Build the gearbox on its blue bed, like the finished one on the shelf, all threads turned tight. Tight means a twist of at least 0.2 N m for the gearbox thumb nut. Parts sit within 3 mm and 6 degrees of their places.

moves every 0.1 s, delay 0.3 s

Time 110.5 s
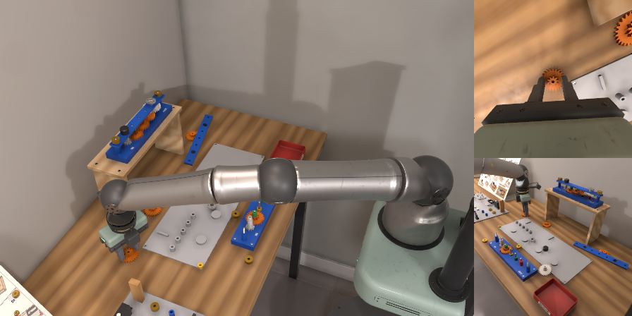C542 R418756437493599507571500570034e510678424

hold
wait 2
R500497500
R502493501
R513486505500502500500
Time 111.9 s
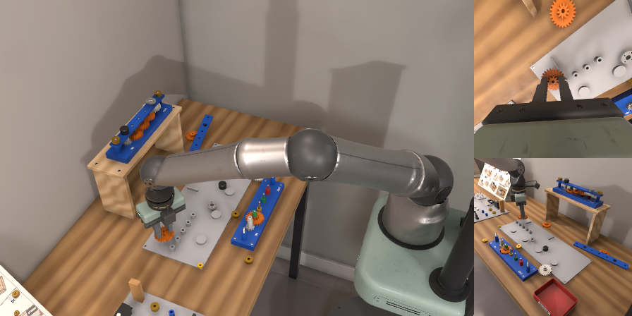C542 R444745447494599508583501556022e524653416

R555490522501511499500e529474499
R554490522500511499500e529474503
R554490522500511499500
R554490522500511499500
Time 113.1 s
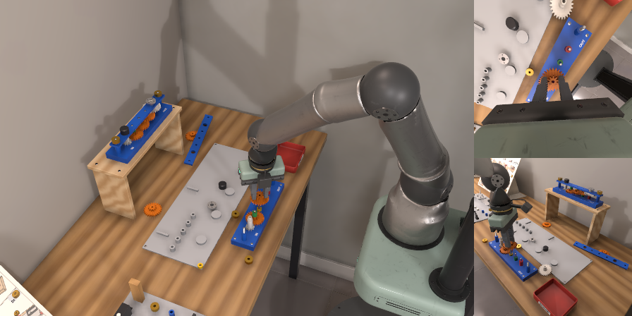C542 R504740471498600509598501519022e556621421

hold
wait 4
R500501499500498500500
R500502499500493500500
R501503500500489500500
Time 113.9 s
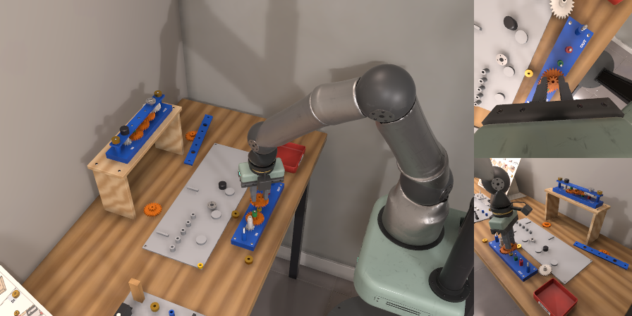C542 R504741471498600510598500519022e555622421

R500503500500486500500
R500503500500485500500
R500503500500488500500
R500505500
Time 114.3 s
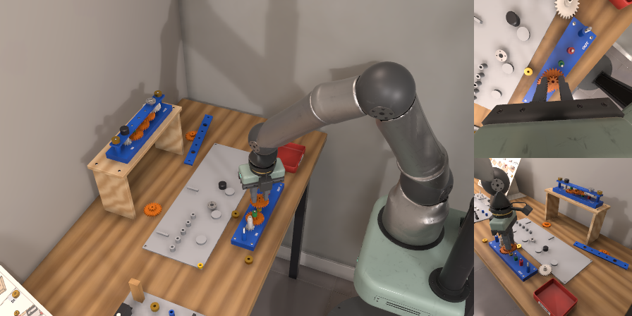C542 R504743471497600509595500531022e555620424

R500505500
R500505500
R500505500
R500505500
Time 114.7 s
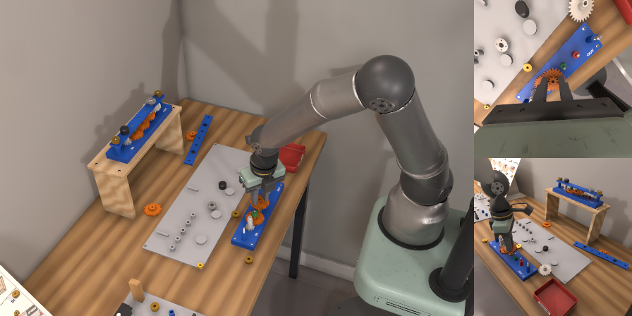C542 R504744471495600509590500543022e554620426

R500505500
R500505500
R500505500
R500505500
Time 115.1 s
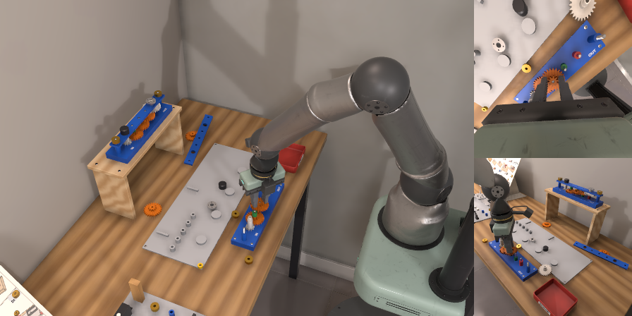C542 R504746471495600509590500543022e553621426

R500504500
hold
hold
hold
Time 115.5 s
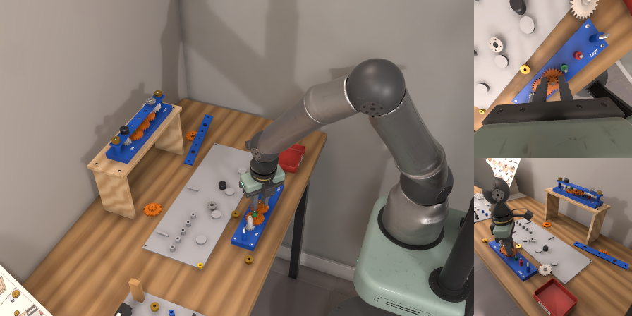C542 R504749471495600509590500543022e551622426

R500500500500500500510
hold
hold
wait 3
R500496500
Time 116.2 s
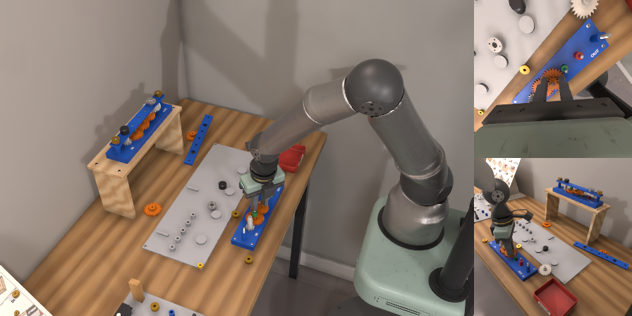C542 R504749471495600509590500543024e551622426

R500489500e507497496
R497481496e513494493
R491473489499499500500e517493492
R481477479499500499500
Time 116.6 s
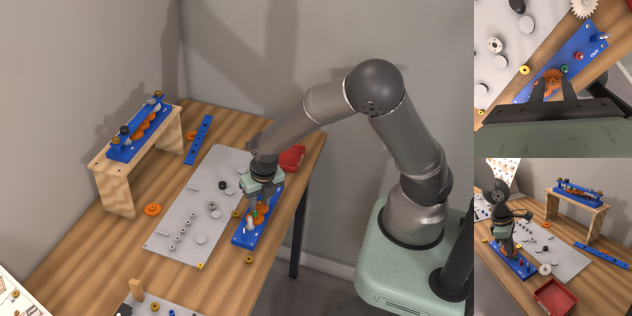C542 R504748471495600509590500543032e553621426

R470492466498500499500
R462505457498500498492
R461510455498500498500
R461512455497500499500
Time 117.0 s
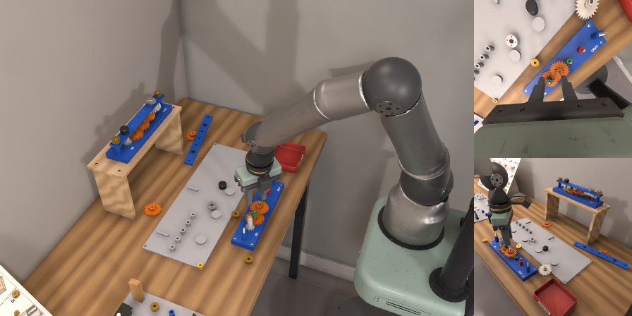C542 R500739466496600508590501544032e557620422

R462513456497500499500
R462514457497500499500e479526481
R464514459497500500500e480527482
R472515467498500500500
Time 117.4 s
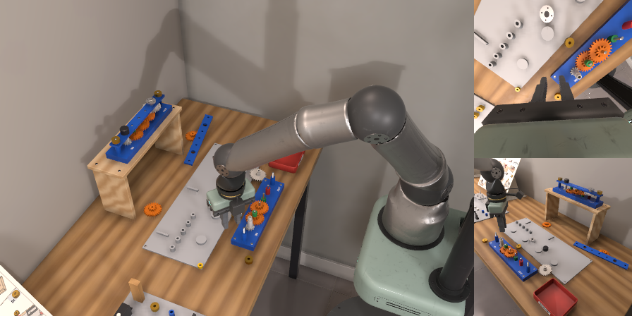C542 R480743444499600504590500544024e546631411

R482516479498500500500
R490512490
R496505497
hold
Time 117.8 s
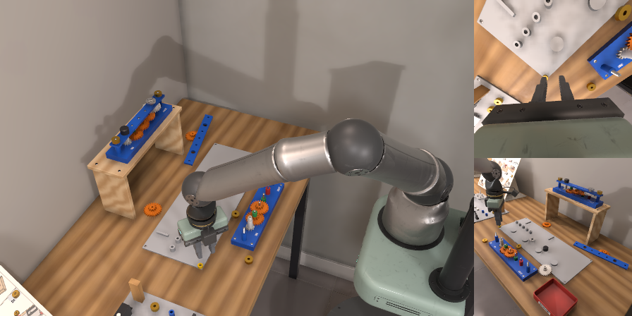C542 R467749428500600501590499544024e538642405

hold
hold
hold
hold
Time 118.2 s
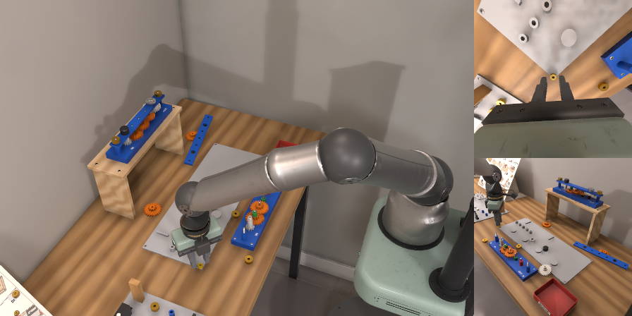C542 R465751426500600500590500544024e537643405

hold
R500504501
R500509501
R500511500
R500509500
R500505500
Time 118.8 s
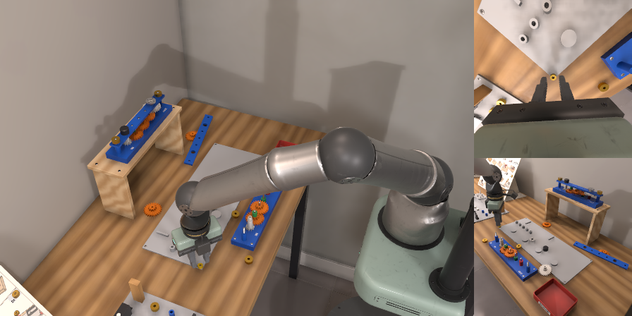C542 R465753427500600500590500544024e537644405

hold
hold
R500500500500500500476
hold
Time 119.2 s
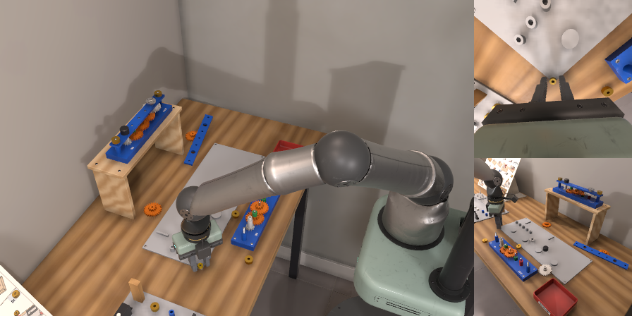C542 R465756427500600500590500544024e536645405

hold
hold
hold
hold
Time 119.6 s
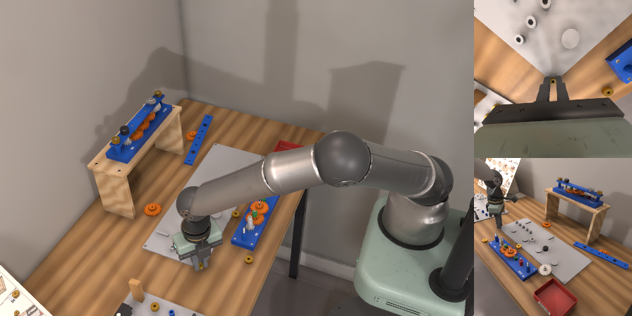C542 R465756427500600500590500544012e536645405

R500497500
R501492501
R505481505
R510473512
R521475524500499500500
R531482535500498499500e518475515
R535487541
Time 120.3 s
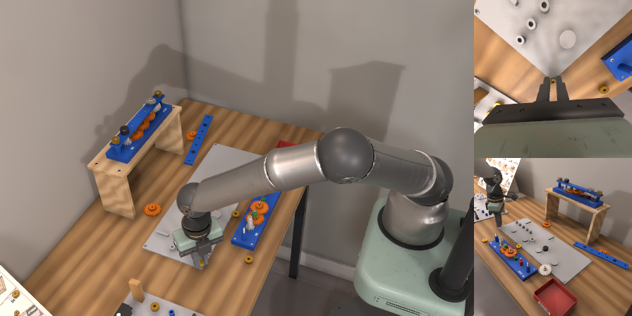C542 R466752427500600500590500544012e538642405

R536492542500499499500
R536494543501498500500
R536493542501498500500
R536494541e514484521
